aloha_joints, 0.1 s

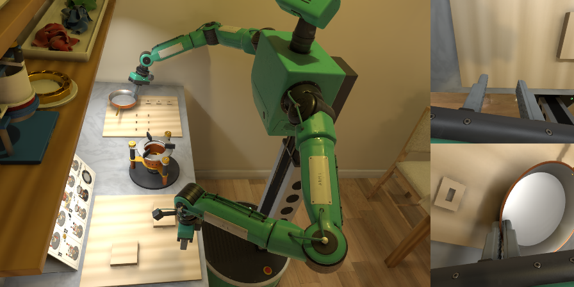R joints 55 63 -79 70 98 -47 -130, 639 -527 44, 31 24 -92, 72 57 39, 4. L joints 31 72 -52 116 67 -80 30, 445 408 101, 0 1 -100, -17 -99 -1, 42. Torso joints 799. Base. Camera 562 965 1015, -21 -73 -65, -98 15 14
[0.534, 1.255, -0.906, 2.017, 1.164, -1.389, 0.529, 0.38, 0.967, 1.107, -1.378, 1.227, 1.712, -0.819, -2.268, 0.04, 0.799, 0.000, 0.000, 0.000]

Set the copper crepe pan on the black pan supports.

[0.534, 1.255, -0.906, 2.017, 1.164, -1.388, 0.528, 0.38, 0.969, 1.116, -1.370, 1.238, 1.719, -0.819, -2.271, 0.00, 0.800, 0.000, 0.000, 0.000]
